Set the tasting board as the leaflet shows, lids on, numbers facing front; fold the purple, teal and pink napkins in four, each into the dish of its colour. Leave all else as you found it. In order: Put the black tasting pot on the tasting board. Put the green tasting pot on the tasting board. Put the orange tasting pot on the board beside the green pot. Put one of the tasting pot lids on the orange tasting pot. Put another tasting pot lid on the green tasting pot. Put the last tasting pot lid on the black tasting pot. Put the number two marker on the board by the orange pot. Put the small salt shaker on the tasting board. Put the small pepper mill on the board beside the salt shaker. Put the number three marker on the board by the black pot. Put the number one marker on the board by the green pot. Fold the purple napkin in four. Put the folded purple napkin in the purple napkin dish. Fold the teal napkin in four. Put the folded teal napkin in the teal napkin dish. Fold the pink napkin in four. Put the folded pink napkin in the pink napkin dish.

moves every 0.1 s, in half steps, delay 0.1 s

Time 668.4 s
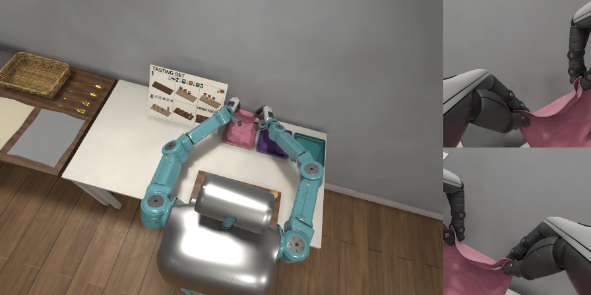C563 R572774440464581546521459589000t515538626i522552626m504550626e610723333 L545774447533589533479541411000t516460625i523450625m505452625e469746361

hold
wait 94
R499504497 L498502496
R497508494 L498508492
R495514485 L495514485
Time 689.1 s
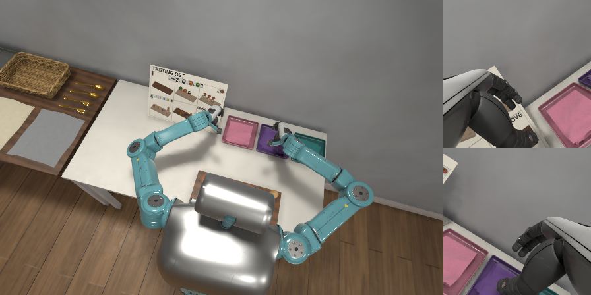C563 R586749394483595525525480595050t515514624i521580625m504579625e640705307 L516749410526596513472520406051t515486624i521420626m504420625e434741358

R523466488490502494500t500493500i500506500m500507500e499468490 L481464500492500509500t500506500i500493500m500494500e500476507
R516478493493502496500t500490500i500510500m500510500 L488478500t500510500i500490500m500490500e505482508
Rt500485500i500515500m500515500 L497492501498500503500t500515500i500485500m500485500
Rt501486500i500514500m500517500 Lt500517500i500484500m500482500
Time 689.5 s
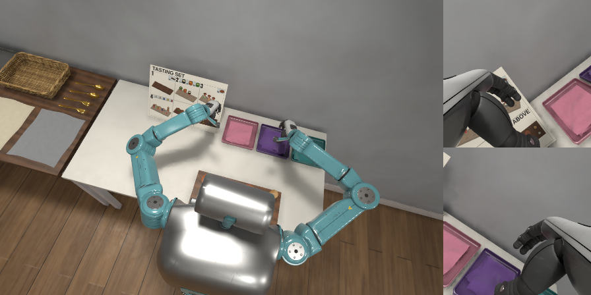C563 R590742392487597518526486596068t515506625i521588625m504588625e640699305 L512742410521597508471514406069t515495624i521411626m504411626e435735360

Rt500487499i500513499m500514500 Li500490500
Rt500491499m500508500 L500500500t500507499i500495500
R500500500t500495499 Li500498499
Ri500501500
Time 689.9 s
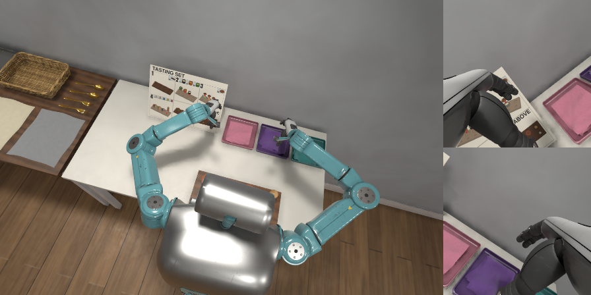C563 R590742392487597518526486596096t515490624i521604625m504604626e640699305 L513742410521597508470514406096t515509624i521398625m504396626e435735360

B498500500
B492500500
B483500500
B474500500
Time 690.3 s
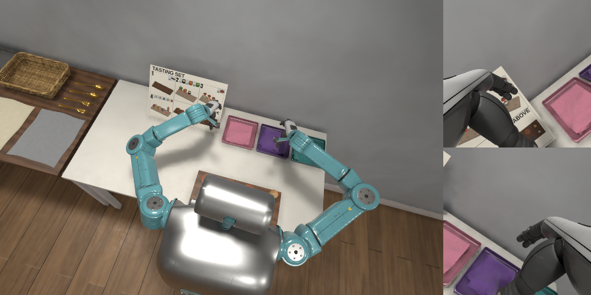C563 R590743390487598518526486596096t515489623i521604625m504604626e639699303 L512743408521598508470514405096t515510624i521396624m504396625e435735359

B465500500
B457500501
B451500501
B445500501
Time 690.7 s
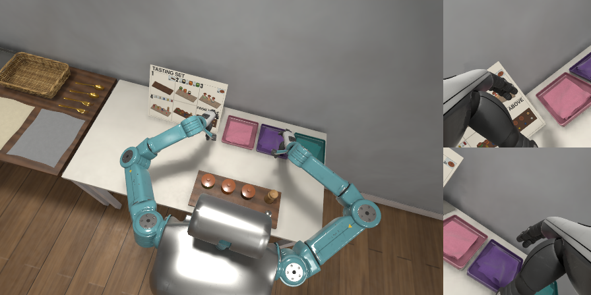C563 R586742374487598518526486596096t515489623i521604625m504604626e636699289 L508742392521598508471514405096t515510624i521396624m504396625e432735344

B440500500
B437500500
B434500501
B432500501
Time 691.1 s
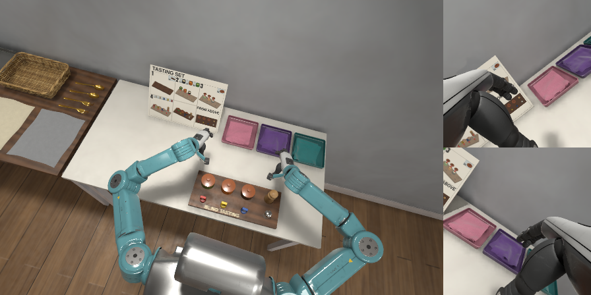C563 R580742347487597518526486596096t515489623i521604625m504604626e630699264 L502742366521597508471514405096t515510624i521396624m504396625e426735319

B431500501
B432500500
B434500500
B438500501
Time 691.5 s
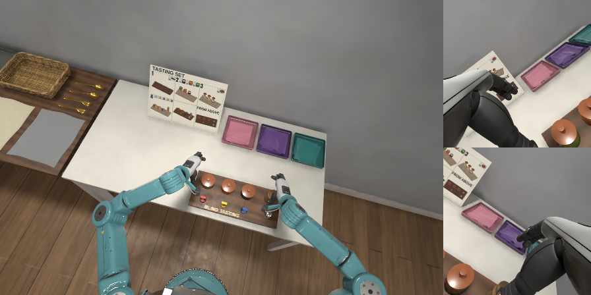C563 R573742318487597518526486596096t515489623i521604625m504604626e623699235 L495742336521597508471514405096t515510624i521396624m504396625e419735289

B442500501
L499500502 B447500501
B453500500
B460500500
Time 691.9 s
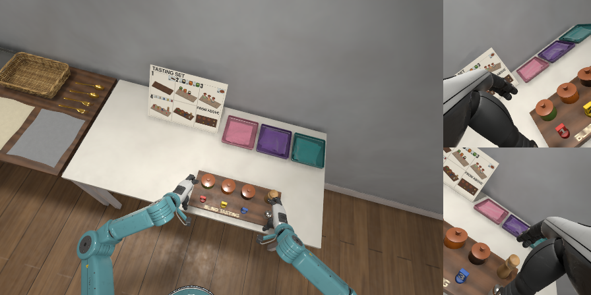C563 R567742294487597518525486596096t515489623i521604625m504604626e618699210 L489742312521597508471514405096t515510624i521396624m504396625e413735264

B468500500
B476500501
B485500500
L501502503
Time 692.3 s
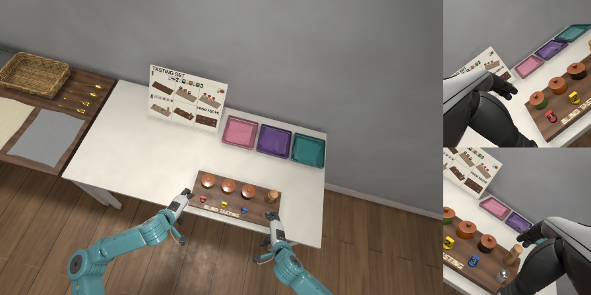C563 R564742281487597518525486596096t515489623i521604625m504604626e614699195 L486742299521597508471514405096t515510624i521396624m504396625e409735249

hold
hold
hold
hold
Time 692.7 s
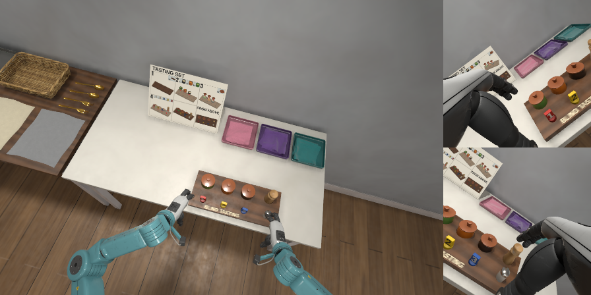C563 R564742281487598518525486596096t515489623i521604625m504604626e614699194 L486742299521597508471514405096t515510624i521396624m504396625e409735248

hold
hold
hold
hold
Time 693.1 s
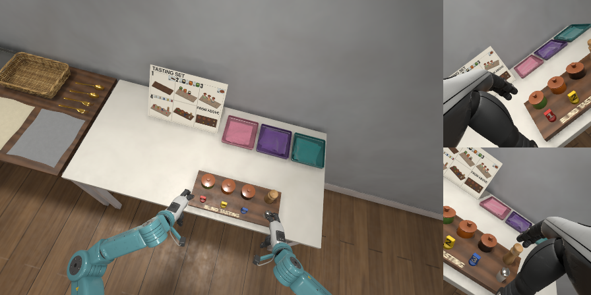C563 R564742281487597518525486596096t515489623i521604625m504604626e614699194 L486742299521597508471514405096t515510624i521396624m504396625e409735248

hold
hold
hold
hold
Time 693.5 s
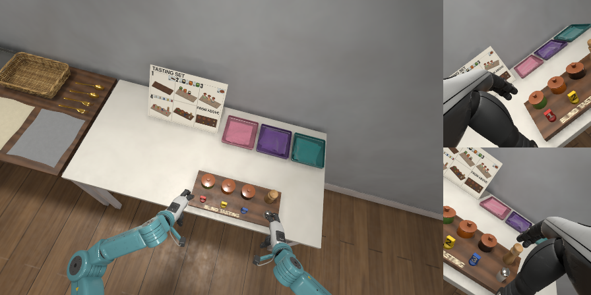C563 R564742281487597518525486596096t515489623i521604625m504604626e614699194 L486742299521597508471514405096t515510624i521396624m504396625e409735248

hold
hold
hold
hold
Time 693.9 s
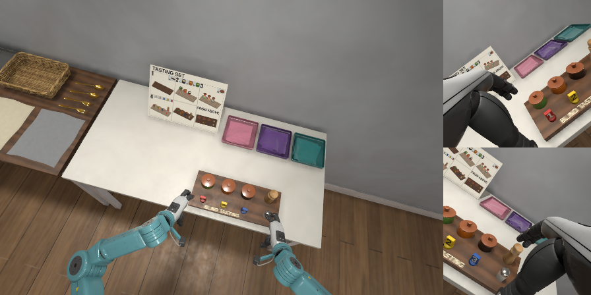C563 R564742281487597518525486596096t515489623i521604625m504604626e614699194 L486742299521597508471514405096t515510624i521396624m504396625e409735248

done
